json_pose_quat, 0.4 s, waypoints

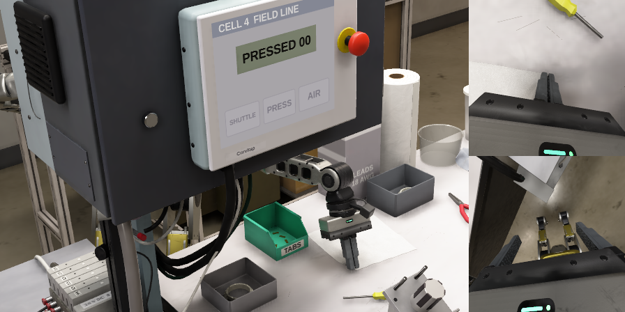R 341 10 216, 0 0 -100, 0 -100 0, 110. L 515 679 16, 29 19 -94, 55 -84 0, 2. Camera 2001 717 1033, -88 -18 -44, -17 98 -6
{"right": {"position": [0.341, 0.010, 0.216], "rotation": [0.001, -1.000, 0.000, -0.001], "gripper": 0.110}, "left": {"position": [0.515, 0.679, 0.016], "rotation": [0.052, -0.943, -0.280, -0.170], "gripper": 0.002}}

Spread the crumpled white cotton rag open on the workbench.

{"right": {"position": [0.341, 0.011, 0.216]}, "left": {"position": [0.508, 0.685, 0.030], "rotation": [0.055, -0.938, -0.292, -0.178], "gripper": 0.000}}
